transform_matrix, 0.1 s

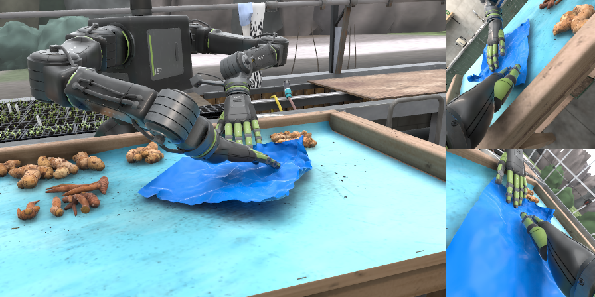R 519 -391 878, 4 15 -99, 24 96 16, 29, tips 56 104 74, 27 141 99, 5 154 102, -17 143 99, -40 123 85. L 419 -185 882, 3 -4 -100, -49 87 -5, 30, tips 55 -104 74, 26 -142 99, 4 -156 100, -17 -143 99, -39 -123 85. Camera 843 -971 1181, -48 82 -31, 87 49 -5
right matrix: -0.970 0.239 0.038 0.519 0.242 0.958 0.152 -0.391 0.000 0.157 -0.988 0.878; gripper: 0.029; thumb: 0.056 0.104 0.074; index: 0.027 0.141 0.099; middle: 0.005 0.154 0.102; ring: -0.017 0.143 0.099; little: -0.040 0.123 0.085
left matrix: -0.874 -0.485 0.033 0.419 -0.487 0.873 -0.042 -0.185 -0.009 -0.053 -0.999 0.882; gripper: 0.030; thumb: 0.055 -0.104 0.074; index: 0.026 -0.142 0.099; middle: 0.004 -0.156 0.100; ring: -0.017 -0.143 0.099; little: -0.039 -0.123 0.085

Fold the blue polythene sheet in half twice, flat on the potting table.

right matrix: -0.948 0.313 0.054 0.530 0.318 0.935 0.158 -0.383 -0.001 0.167 -0.986 0.876; index: 0.026 0.142 0.099; ring: -0.017 0.143 0.100
left matrix: -0.873 -0.487 0.024 0.419 -0.488 0.872 -0.030 -0.185 -0.006 -0.038 -0.999 0.881; gripper: 0.029; thumb: 0.055 -0.103 0.075; index: 0.027 -0.141 0.100; middle: 0.004 -0.154 0.102; ring: -0.018 -0.143 0.099; little: -0.039 -0.122 0.086
